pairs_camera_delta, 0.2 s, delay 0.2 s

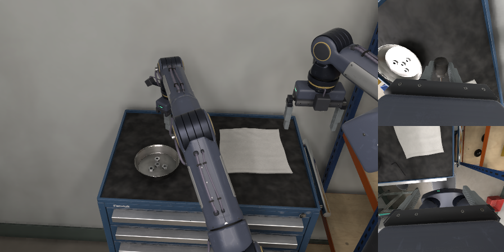R 315 -4 943, 0 77 63, 100 4 -4, 110. L -58 -9 1270, 0 77 64, 60 -51 62, 35. Camera 891, 1 -77 -64

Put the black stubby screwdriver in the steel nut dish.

R: position x=+0 y=+0 z=+0 rotation rx=+0.1 ry=+0.0 rz=+0.0 | L: position x=-48 y=+47 z=-60 rotation rx=-0.4 ry=-2.1 rz=-1.7 grip=-15
